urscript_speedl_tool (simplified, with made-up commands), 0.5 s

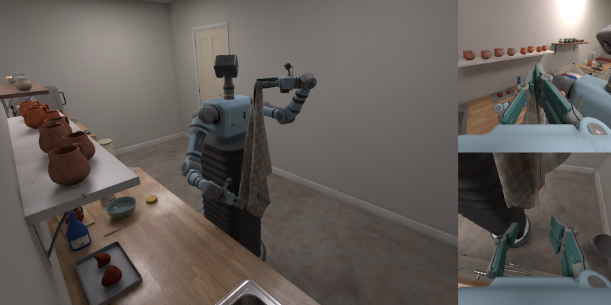R 8 686 1008, 46 67 58, 79 0 -62, 59. L 138 147 1157, -99 0 -12, -12 -1 99, 2. Camera 1678, -2 39 92, 100 4 0

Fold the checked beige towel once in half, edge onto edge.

right: speedl(in_tool([0.024, 0.018, 0.143, -0.02, 0.07, 0.01]), a=5)
right: rq_move(154)
left: speedl(in_tool([0.000, 0.000, 0.000, 0.00, 0.00, 0.00]), a=5)
left: rq_move(255)
